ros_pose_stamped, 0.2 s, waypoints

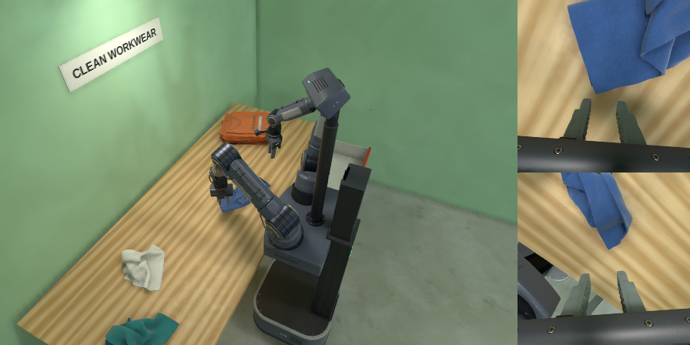R 303 -244 1063, 7 3 -100, 68 -74 2, 34. L 452 23 881, -2 -5 -100, -91 -41 4, 32. Base. Camera -221 1014 2184, 32 -66 -68, -91 -42 -1
right_pose: {position: {x: 0.3027, y: -0.2442, z: 1.0626}, orientation: {x: -0.931, y: -0.363, z: -0.038, w: 0.004}}
right_gripper: {position: 0.0336}
left_pose: {position: {x: 0.4519, y: 0.0231, z: 0.8813}, orientation: {x: 0.841, y: -0.541, z: 0.004, w: 0.025}}
left_gripper: {position: 0.0320}
base: {forward: 0.0000, left: 0.0000, turn_left: 0.000}

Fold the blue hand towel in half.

right_pose: {position: {x: 0.3057, y: -0.2463, z: 1.0558}, orientation: {x: -0.922, y: -0.386, z: -0.036, w: 0.001}}
left_pose: {position: {x: 0.4517, y: 0.0226, z: 0.8814}, orientation: {x: 0.804, y: -0.595, z: 0.011, w: 0.020}}
left_gripper: {position: 0.0350}
base: {forward: 0.0000, left: -0.0002, turn_left: 0.000}
